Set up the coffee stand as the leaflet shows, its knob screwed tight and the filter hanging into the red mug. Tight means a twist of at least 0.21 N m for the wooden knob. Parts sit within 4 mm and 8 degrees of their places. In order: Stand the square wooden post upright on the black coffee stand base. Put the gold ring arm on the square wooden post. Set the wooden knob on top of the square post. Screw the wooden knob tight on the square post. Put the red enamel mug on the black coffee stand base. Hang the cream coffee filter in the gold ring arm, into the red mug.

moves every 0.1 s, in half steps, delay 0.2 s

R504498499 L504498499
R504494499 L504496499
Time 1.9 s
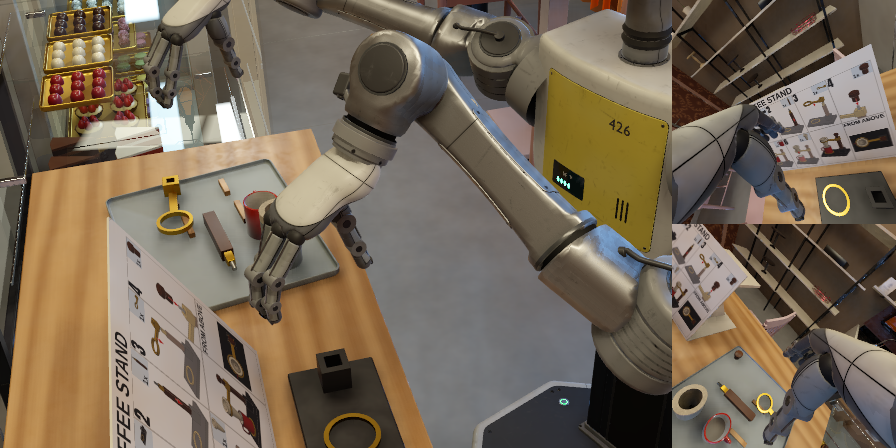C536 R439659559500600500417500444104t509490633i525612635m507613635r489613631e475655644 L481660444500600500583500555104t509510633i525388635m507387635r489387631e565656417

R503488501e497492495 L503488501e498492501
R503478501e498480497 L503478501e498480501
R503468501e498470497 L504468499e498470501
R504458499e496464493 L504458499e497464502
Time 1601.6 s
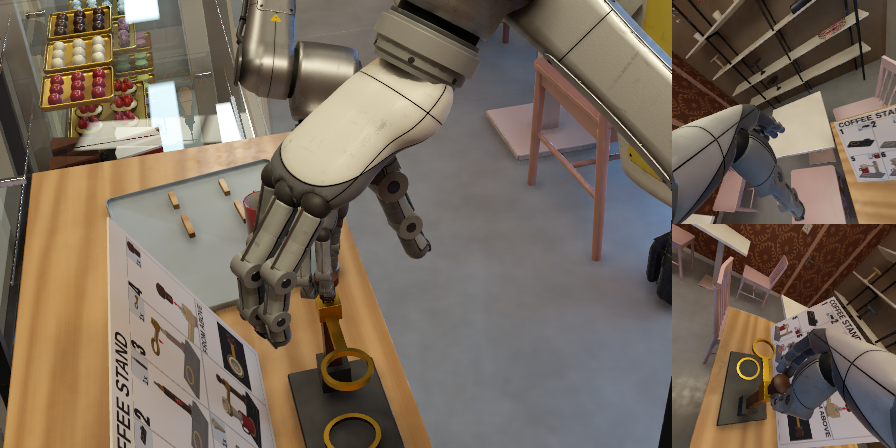C536 R483680471500600500473500404034t515526634i526575635m507576635r489543569e485583568 L491603374500600500583500556104t509510633i525388635m507387635r489387631e575600347

Rt500502501i500496500m500497500
Rt500503501i500495500m500495500
Rt501504500i500495500
Rt501505500i500496500m500495500
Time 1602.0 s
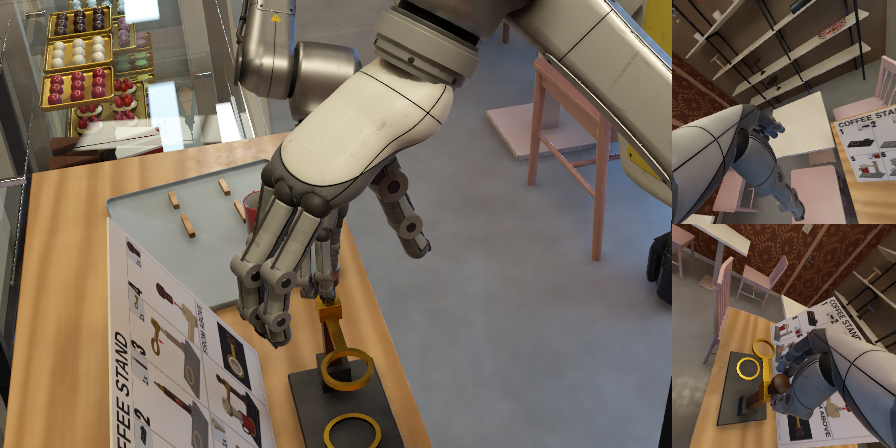C536 R483680471500600500473500404033t515526634i526574636m507575635r489543571e485583568 L491603374500600500583500556104t509510633i525388635m507387635r489387631e575600347

Rt500503499m500499499
Rt501511497i499495498m500496498r500500498
Rt502519494i499491497m499493497r500500497
Rt502523493i498489497m499490497r500500497
Rt502522493i498489497r500500497
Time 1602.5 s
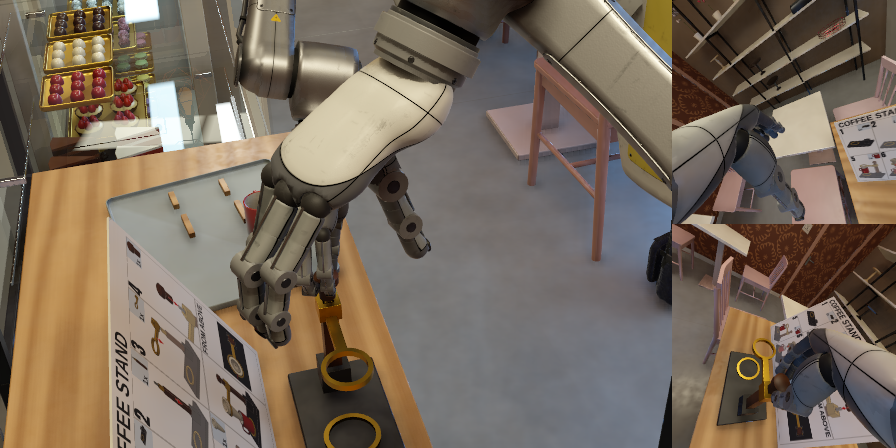C536 R483680471500600500473500404023t515531634i526569635m507570634r489543569e485583568 L491603375500600500583500556104t509510633i525388635m507387635r489387631e575600347

Rt502522493i498489497r500500497
Rt502522493r500500497
Rt501520494i499490497m500492497r500500497
Rt501519494m500493497r500501497
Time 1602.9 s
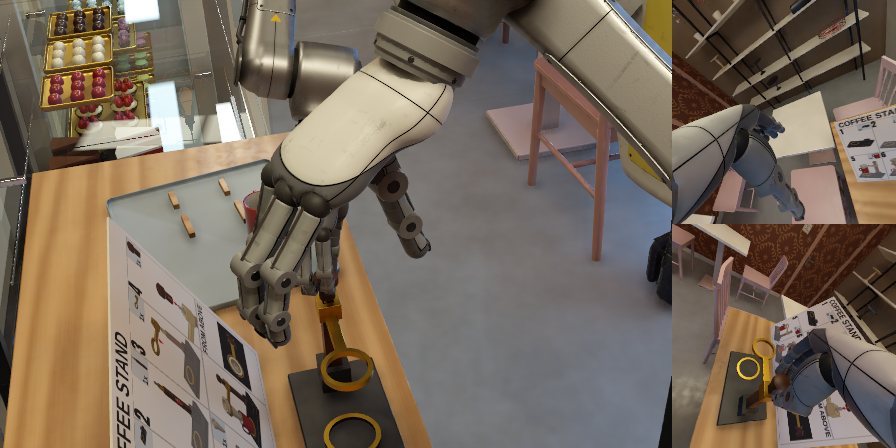C536 R483680471500600500473500404022t515532634i525569635m506569635r489543566e485583568 L491603375500600500583500556104t509510633i525388635m507387635r489387631e575600347

Rt500510498i499495499m500496499r500500499
Rt500501500i499500500m499500500r500500502
Rt500499500i500501500m500501500
Ri500501500
Rt500500499i500501500m500501500
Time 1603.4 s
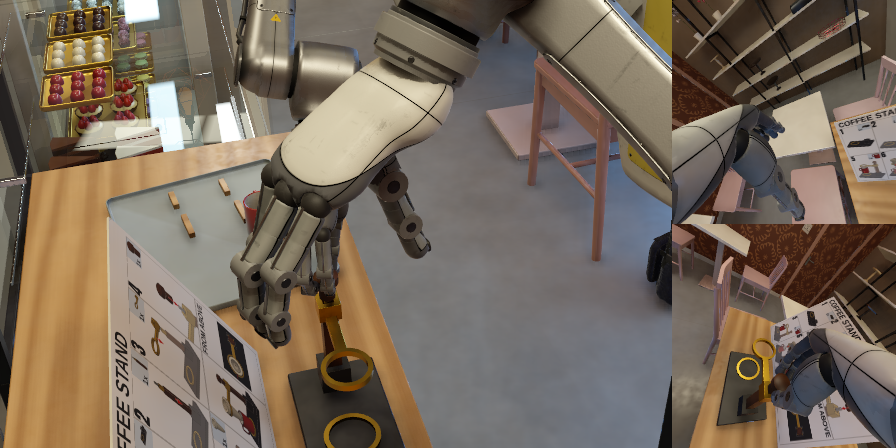C536 R483680471500600500473500404025t515529634i526570636m506570635r489544565e485583568 L491603374500600500583500556104t509510633i525388635m507387635r489387631e575600347

Rt500500499i500501500m500501500
Rt499496500i500505500m500505500
Rt499495500i500506500m500505500r500500503
Rr500500504
Rt500499501r500500504
Rr500500503
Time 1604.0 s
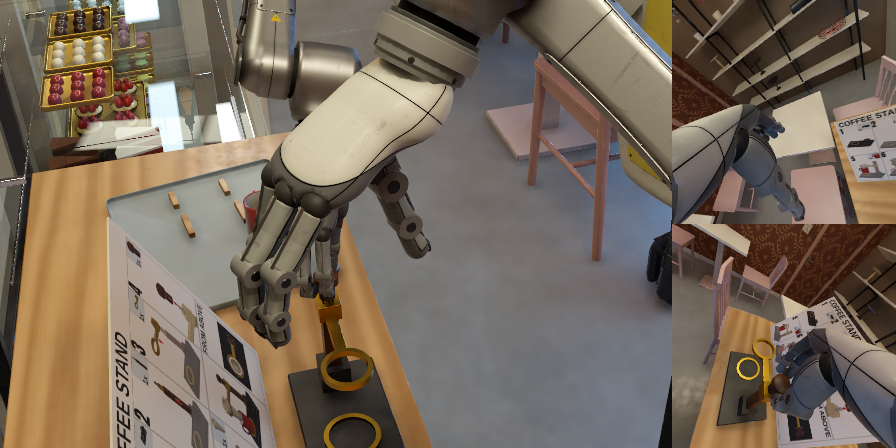C536 R483680471500600500473500404035t514525634i526576636m506576635r489543568e485583568 L491603374500600500583500556104t509510633i525388635m507387635r489387631e575600347

Rm501501501
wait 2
Rt501505500i500496500m500496500
Rt501507500i500494500m500494500
Rm500494500
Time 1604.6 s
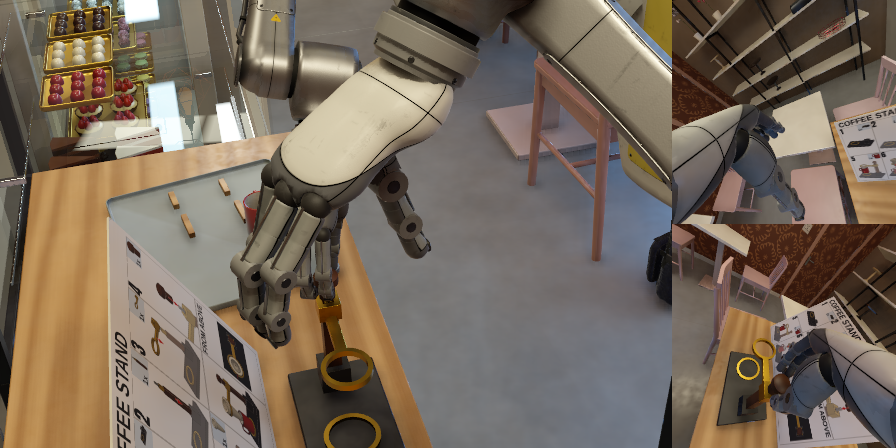C536 R483680471500600500473500404036t514525635i526577636m507577636r489543571e485583568 L491603374500600500583500556104t509510633i525388635m507387635r489387631e575600347

Rt500502499i500499499m500499499
Rt501507498i500498499m500498498r500500499
Rt501512497i499496499m500496498r500500497
Rt502519494i499492498m499492497
Rt502522493i499491498m499490497r500500497
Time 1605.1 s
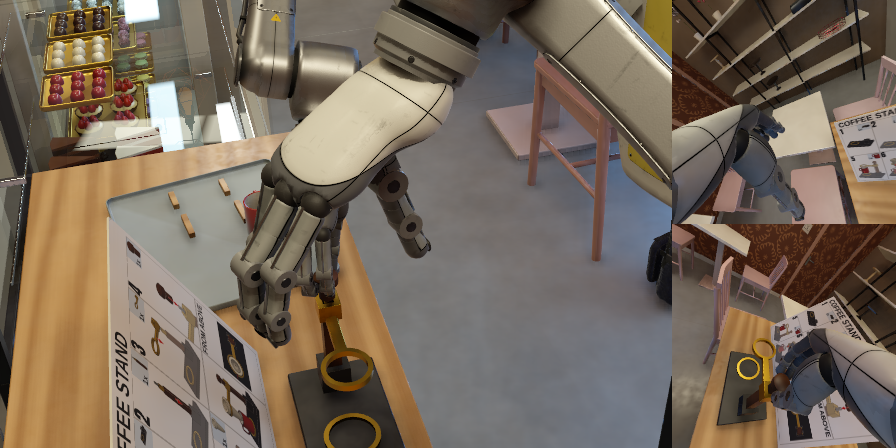C536 R483680471500600500473500404025t515531634i526571635m507571635r489544570e485583568 L491603375500600500583500556104t509510633i525388635m507387635r489387631e575600347

Rt502523492i499489497m499489496r500500497
Rt502523492r500500497
Rt502522492i498490497r500500497
Rt501521493i498491497m500491497r500501497
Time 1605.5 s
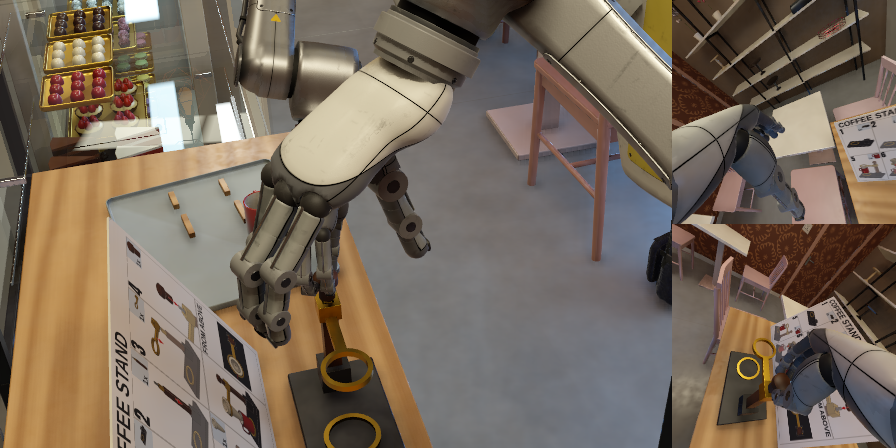C536 R483680471500600500473500404021t516532634i526569635m506570634r489544566e485583568 L491603375500600500583500556104t509510633i525388635m507387635r489387631e575600347

Rt501520494m500492497r500501497
Rt501510498i499496499m500496499r500500499
Rt500501500i501500500m500499500r500499502
Rt500500499m500501500
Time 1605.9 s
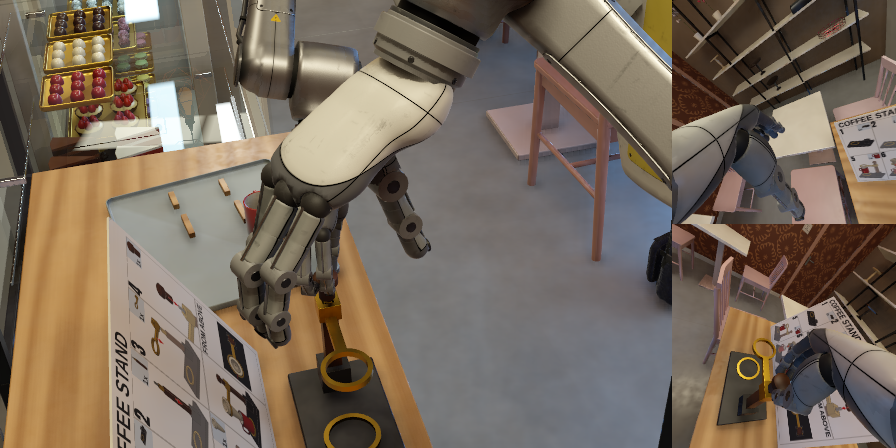C536 R483680471500600500473500404022t515531634i525570635m506570635r489544563e485583568 L491603375500600500583500556104t509510633i525388635m507387635r489387631e575600347

Ri500501500
Rt500500499i500501500m500501500
Ri500502500m500502500
Rt499497500i500505500m500505500
Rt499497500i500504500
Ri500502500m500502500
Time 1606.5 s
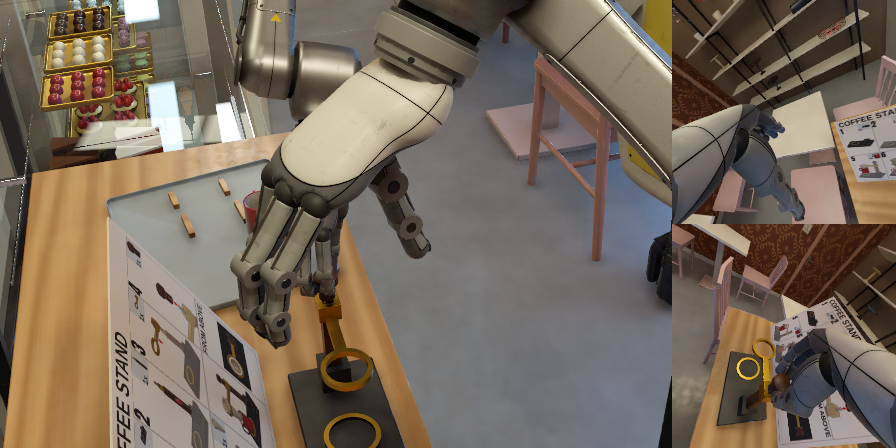C536 R483680471500600500473500404026t515529634i526571635m506572635r489543565e485583568 L491603374500600500583500556104t509510633i525388635m507387635r489387631e575600347

Rt500498500i500501500r500500502
Rm500501500r500500504
Ri500501500r500500505
Rm501501500r500500504
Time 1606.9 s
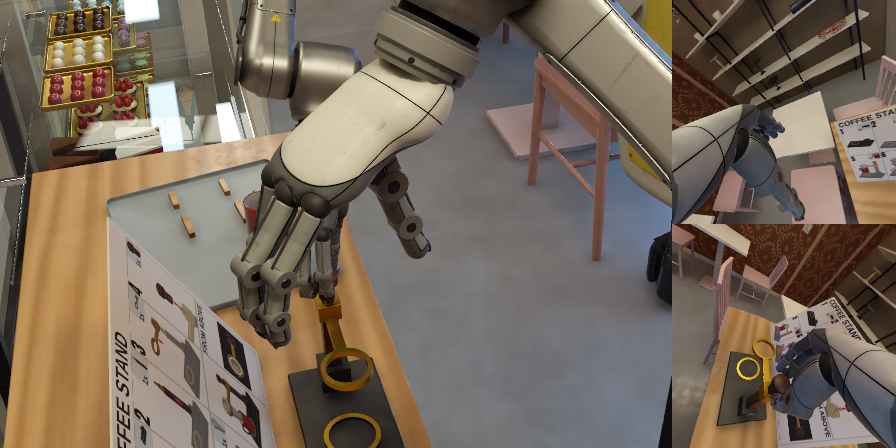C536 R483680471500600500473500404033t515526634i526575635m506575635r489543567e485583568 L491603374500600500583500556104t509510633i525388635m507387635r489387631e575600347

hold
Rt500502501i499498501m501497501
Rt500503501i499496501m500496501r500500501
Rt501504500i500496500m500495500
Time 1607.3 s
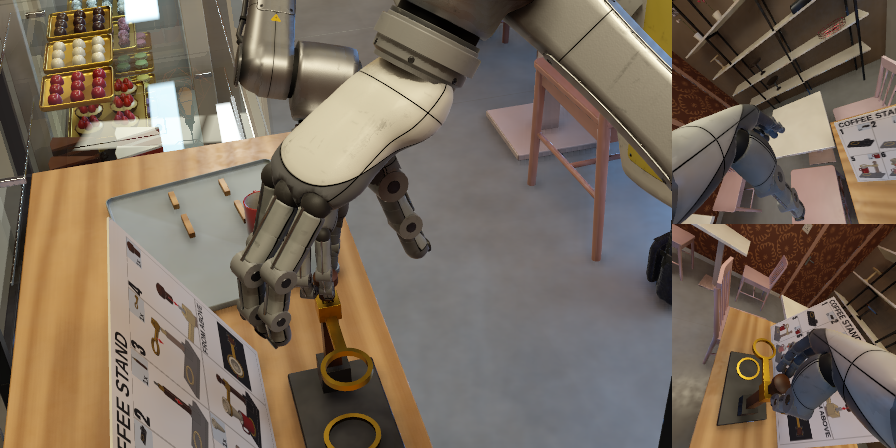C536 R483680471500600500473500404034t515526634i526576635m507576635r489543571e485583568 L491603374500600500583500556104t509510633i525388635m507387635r489387631e575600347

Rt501505500i500494500m500495500
Rt500504499i500497499m500498499
Rt501511497i499494498m500495498r500500498
Rt501518494i499492497m499492496r500500497
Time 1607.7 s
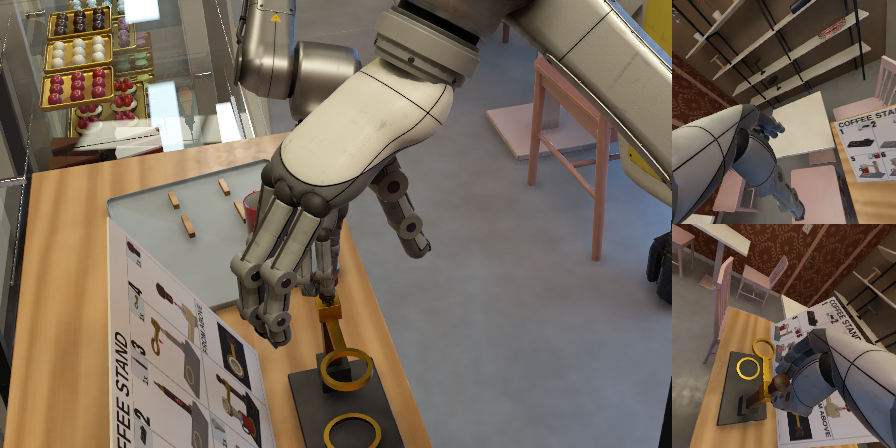C536 R483680471500600500473500404025t515530634i526570635m507571635r489543571e485583568 L491603375500600500583500556104t509510633i525388635m507387635r489387631e575600347

Rt502519494i499491497m499491496r500500497
Rt501519495m499491497r500500497
Rt501518495r500500497
Rt501518494r500500497
Rt501518495r500500497
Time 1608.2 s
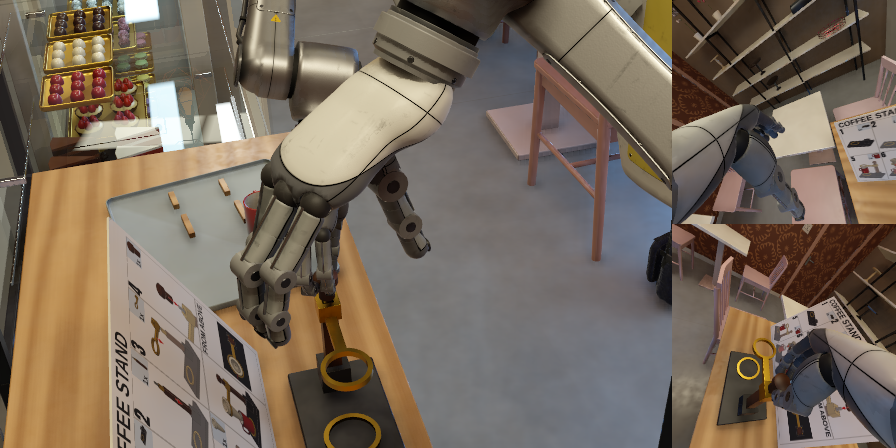C536 R483680471500600500473500404022t516532634i526569635m506570635r489543567e485583568 L491603375500600500583500556104t509510633i525388635m507387635r489387631e575600347

Rt501517495m500492497r500501497
Rt500509498i499496499m500496499r500500499
Rt500500499i500499500m500499500r500500502
Rt500499500i500501500m500501500
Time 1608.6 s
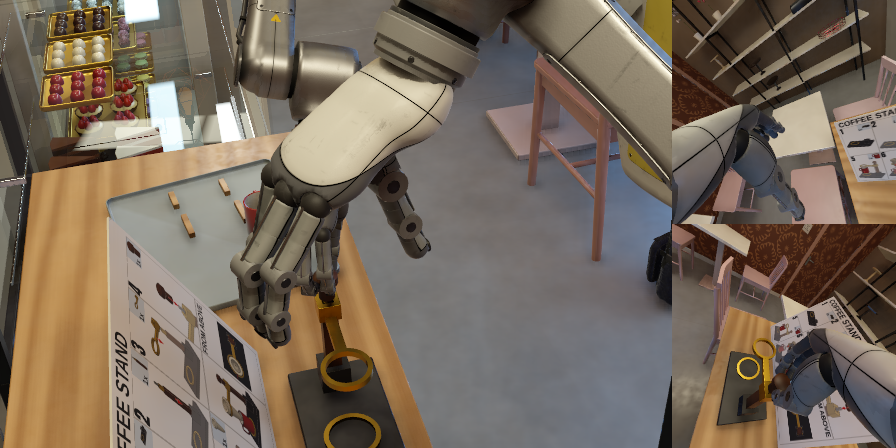C536 R483680471500600500473500404023t515531634i526569635m506570635r489544564e485583568 L491603375500600500583500556104t509510633i525388635m507387635r489387631e575600347

hold
Rt500501500i500501500m500501500
Rt500500499i500502500m500502500
Rt499497500i500504500m500505500
Rt499496500
hold
Ri500502500r500500503
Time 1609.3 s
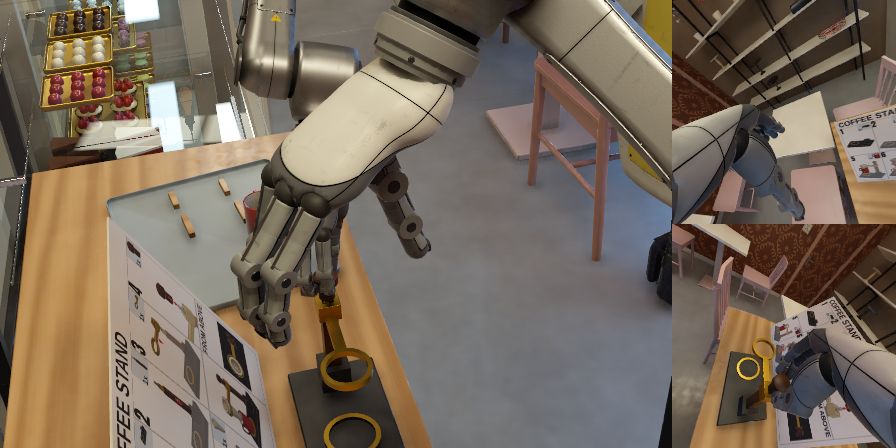C536 R483680471500600500473500404030t515528634i526573635m506574635r489544566e485583568 L491603375500600500583500556104t509510633i525388635m507387635r489387631e575600347

Rr500500504
Ri500502500r500500504
hold
hold
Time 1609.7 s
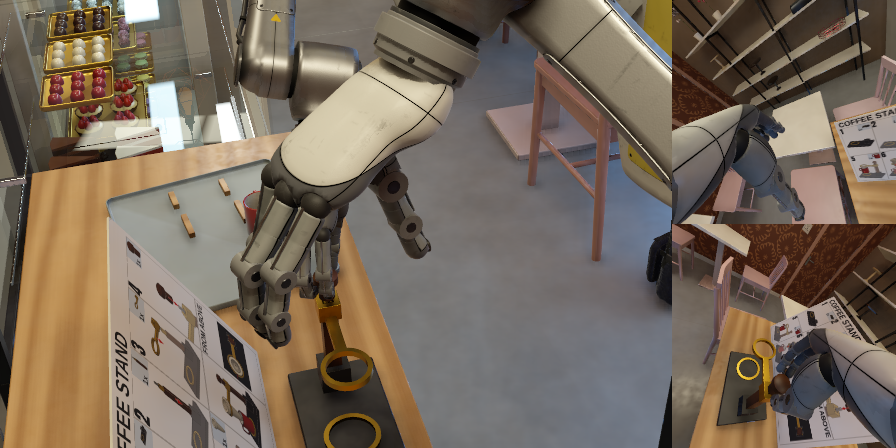C536 R483680471500600500473500404034t514525634i526575635m506576635r489544568e485583568 L491603374500600500583500556104t509510633i525388635m507387635r489387631e575600347

Rt500503500i500498500m501497500r500500501
Rt501504500i500497500m501496500
Rm500496500
Rt500503500i500497500m500495500
Rt500503500i500497500
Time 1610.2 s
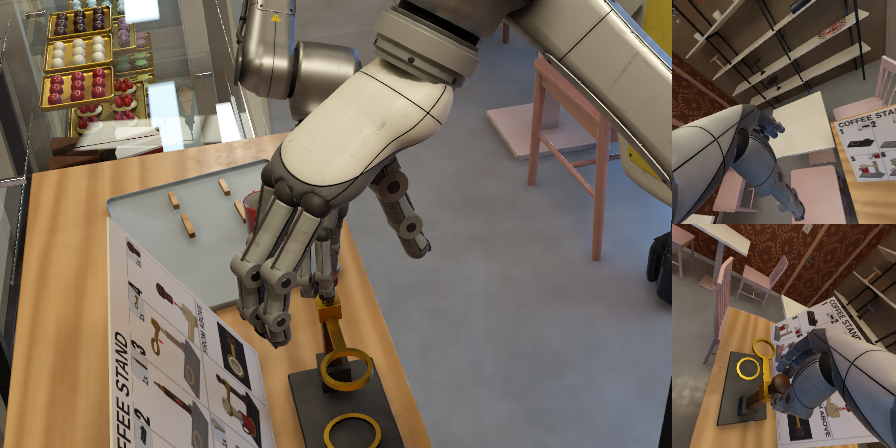C536 R483680471500600500473500404029t515528634i526574635m507573635r489544571e485583568 L491603374500600500583500556104t509510633i525388635m507387635r489387631e575600347

Rt500500501i500497500
Rt500498500i500497500m500501500
Rt501508498m500496498r500500499
Rt502518495i499495499m499491497r500500497
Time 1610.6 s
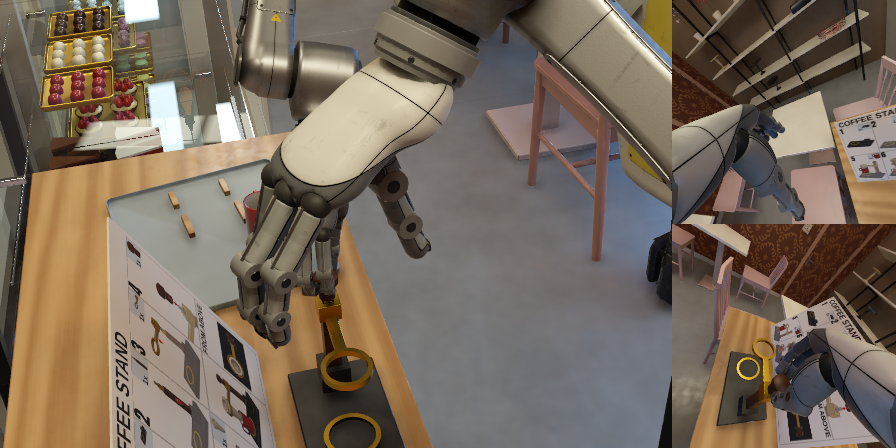C536 R483680471500600500473500404026t515528634i526570635m507571635r489544571e485583568 L491603374500600500583500556104t509510633i525388635m507387635r489387631e575600347

Rt502521494i498493498m499490496
Rt501515496i499495498m499492497r500500497
Rt500507498i500497499m500496498r500500499
Rt500499500i501500500m501500500r500500502
Rt500499500i500501500m501501500
